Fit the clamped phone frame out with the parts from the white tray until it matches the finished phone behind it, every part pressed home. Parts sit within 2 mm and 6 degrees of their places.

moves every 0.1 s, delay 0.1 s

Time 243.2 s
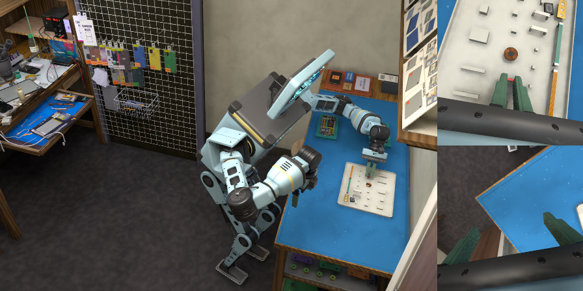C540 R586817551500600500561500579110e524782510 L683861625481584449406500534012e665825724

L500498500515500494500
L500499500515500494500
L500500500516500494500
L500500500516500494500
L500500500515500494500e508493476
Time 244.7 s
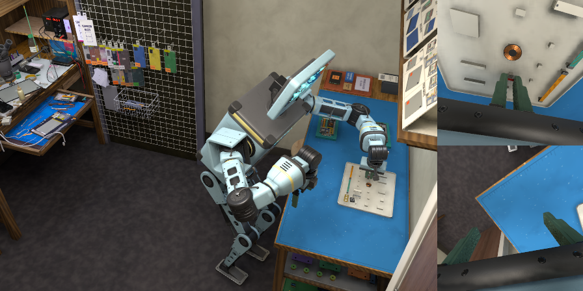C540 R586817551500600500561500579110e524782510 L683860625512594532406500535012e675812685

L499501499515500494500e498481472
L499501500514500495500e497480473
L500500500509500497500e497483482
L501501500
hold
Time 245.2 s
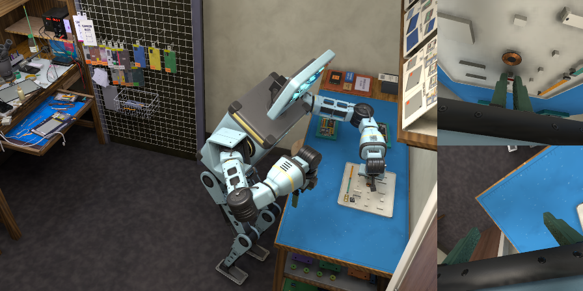C540 R586817551500600500561500579110e524782510 L683861625520582554406500535012e674803671

hold
hold
hold
Le500495499
L500501500
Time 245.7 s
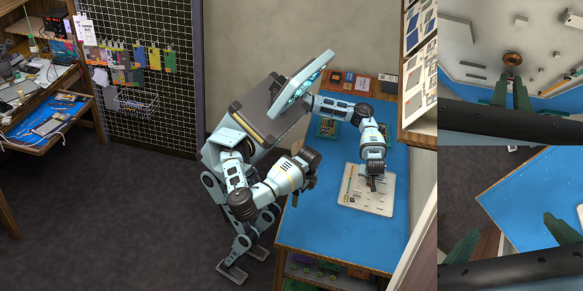C540 R586817551500600500561500579110e524782510 L683861625520582554406500535012e674802671

Le500492498
L500502500
L500501499e500493498
L500502500
L500501500e500493498
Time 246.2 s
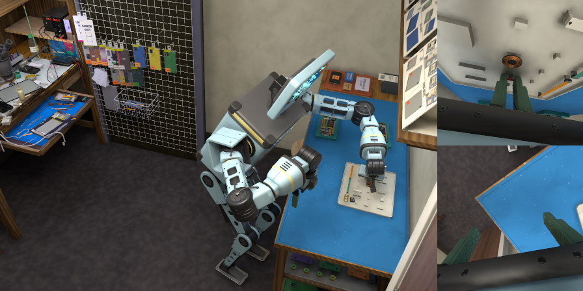C540 R586817551500600500561500579110e524782510 L683862625520582554406500535012e674799670

hold
L499501500e499493498
L500500500e500500500
hold
hold
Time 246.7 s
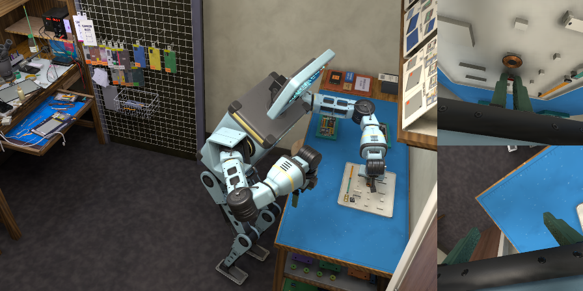C540 R586817551500600500561500579110e524782510 L683862625520582554406500535012e674797670

hold
hold
hold
L499500500500500500494
L500500501500500500506e500495500
L500500501
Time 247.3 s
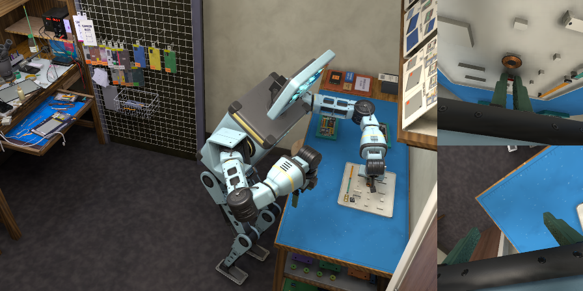C540 R586817551500600500561500579110e524782510 L683862625520582554406500535013e674797670

hold
hold
hold
L500498500
L499496500499500500500e500491500
L499495500494500502500e502485509
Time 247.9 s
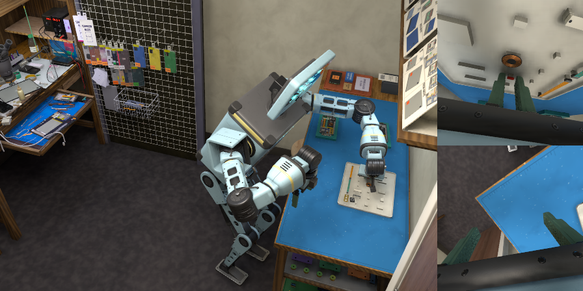C540 R586817551500600500561500579110e524783510 L683861625520582554406500535018e674796670

L500495499488500504500
L501496500485499506500
L500498501484500506500
L500499500484500506500
L499500500485500506500
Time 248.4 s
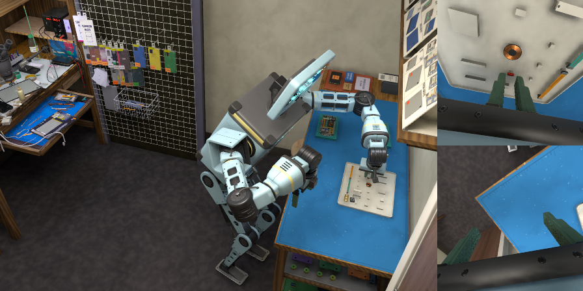C540 R586817551500600500561500579110e524783510 L683859625513594533406500535018e676792681

L500501500485500506500
L500500500485500506500
L500499500485500506500
L500500501485500506500
L500500501484500506500
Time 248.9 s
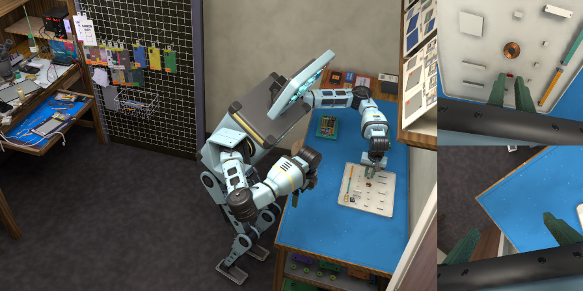C540 R586817551500600500561500579110e524783510 L683859625502600506406500535018e677794697

L500500500484500506500
L500500500485500506500
L500500500485500506500
L500500500485500506500
L500500500484500506500
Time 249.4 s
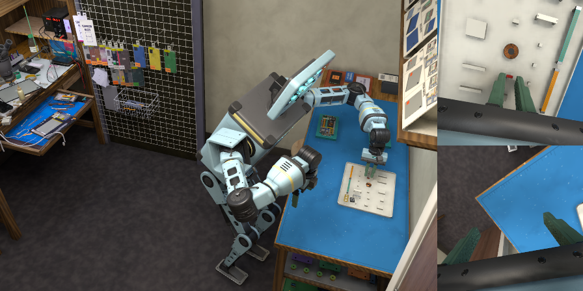C540 R586817551500600500561500579110e524783510 L683859625492597477406500535018e674799712

L500500500484500506500
L499501500485500506500
L499502499485500506500
L499503499485500506500
L500502499484500506500
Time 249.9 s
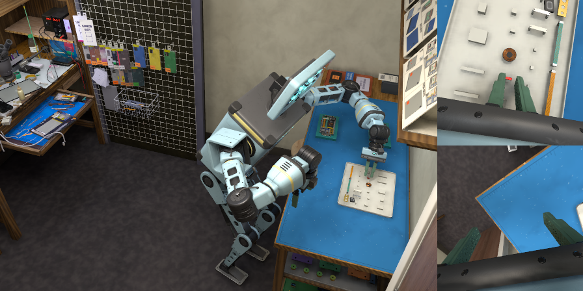C540 R586817551500600500561500579110e524783510 L682860625482585451406500535018e670803724

L501502500485500506500
L501502501491500503500
L500502500497500501500
hold
hold
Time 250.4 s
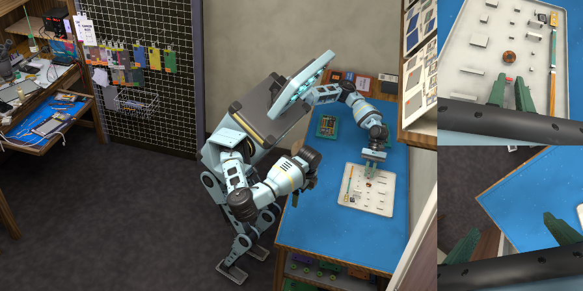C540 R586817551500600500561500579110e524783510 L683861625477574437406500535018e667806730

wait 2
L501501500
hold
L500502500
L500502500
L500502500
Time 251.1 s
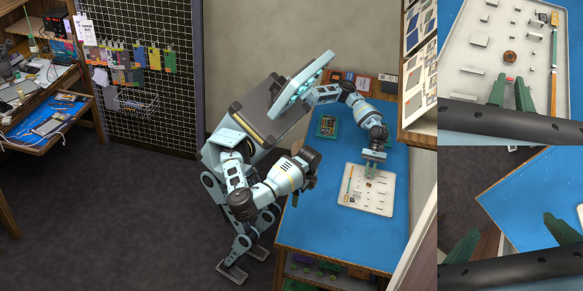C540 R586817551500600500561500579110e524783510 L683861625477574437406500535018e667807730

L501502500
hold
hold
hold
L500500499
L499500498500500500497
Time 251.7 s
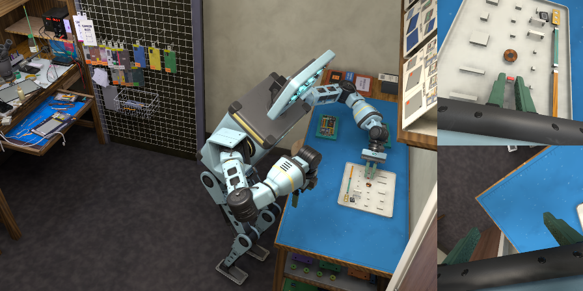C540 R586817551500600500561500579110e524783510 L683862625477574437406500535018e667807730

hold
hold
L500499500500500500497
hold
L500500500500500500497
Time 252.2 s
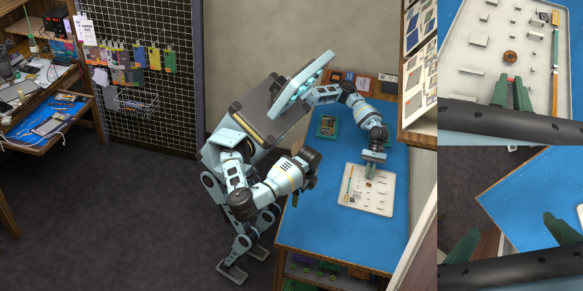C540 R586817551500600500561500579110e524783510 L683862624477574437406500535012e667807729

hold
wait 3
L500498500
L500496500501500500500
L500495500506500498500
L500496500512501496500e507489487
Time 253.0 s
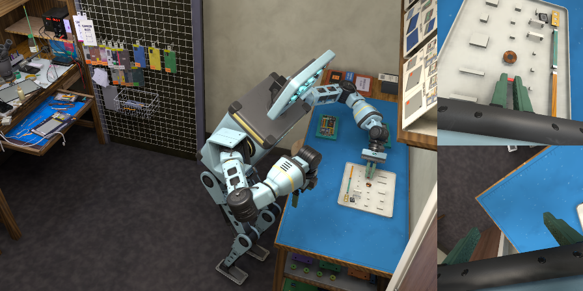C540 R586817551500600500561500579110e524783510 L683861624477575438406500535011e667807729

L500497500515501495500
L500498501516500494500
L500500501516500494500
L501499500516500494500
L501499500516500494500
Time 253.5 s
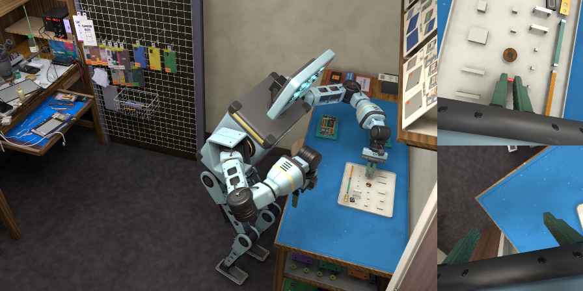C540 R586817551500600500561500579110e524782510 L683860625484590459406499535011e671802721

L500499500516500494500
L500500501516500494500
L500500501515500494500
L500500500515500493500
L500500501516500493500e504490472
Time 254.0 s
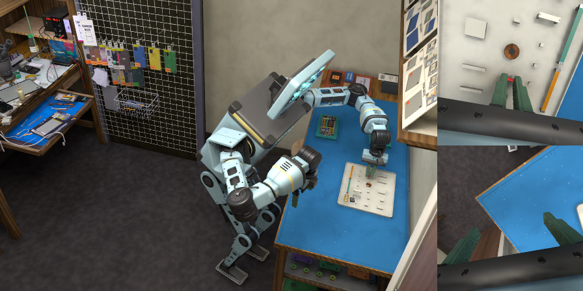C540 R586817551500600500561500579110e524782510 L683859625494599487406499535011e675798708

L500500501516500494500
L500500500515500494500
L500501500515500494500
L500500500515500494500
L500501501516500494500
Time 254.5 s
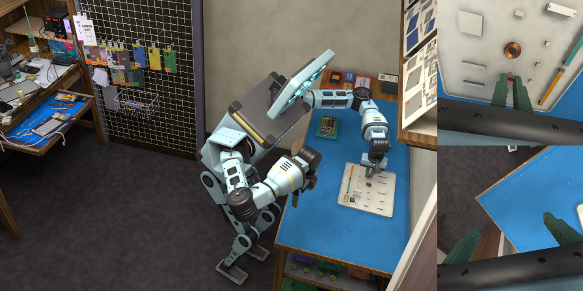C540 R586817551500600500561500579110e524782510 L683860625506599516406500535011e677795693

L500500500516500494500
L500500500516500494500e496495469
L500500500515500494500
L500500500515500494500e493494469
L501500500514501495500e492491469
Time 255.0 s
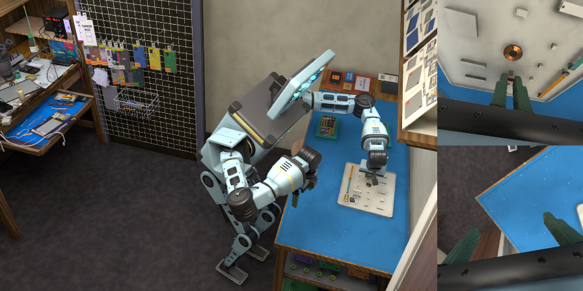C540 R586817551500600500561500579110e524782510 L683860625516589543406500535011e675793677

L501501499509501497500
L500503500504500499500e497495490
hold
hold
hold
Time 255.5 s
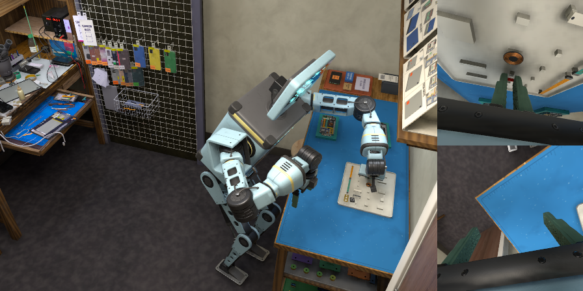C540 R586817551500600500561500579110e524783510 L683860625520581556406499535011e673790667

hold
hold
L499501500
hold
L499502500
L500503500
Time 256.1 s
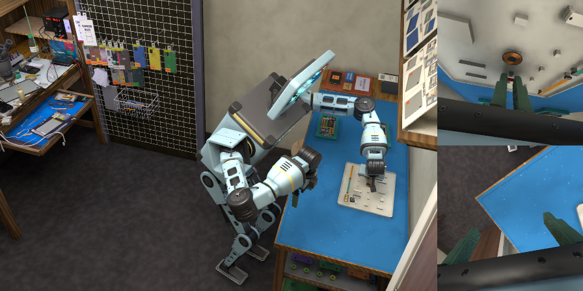C540 R586817551500600500561500579110e524783510 L683861625520581555406499535011e673790667

L501503500
L501502500
hold
L500501500
L500501500
L500502500
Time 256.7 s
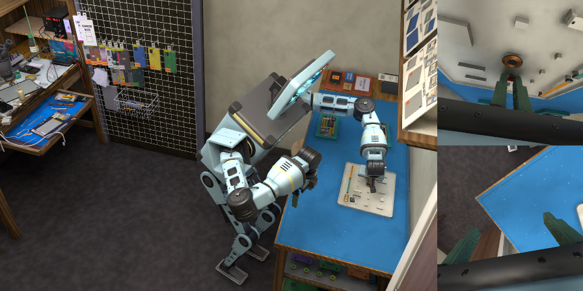C540 R586817551500600500561500579110e524783510 L683862625520581555406499535011e673790667

L500500500
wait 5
L500500501
L500500502
hold
L500501501
hold
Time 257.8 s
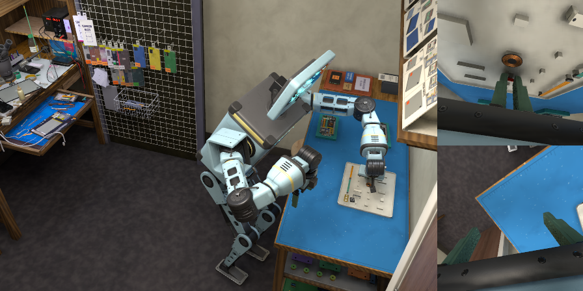C540 R586817551500600500561500579110e524783510 L683862626520581555406499535011e673790668

hold
L500501501500500500506
hold
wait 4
L500497500
L500495500499500500500
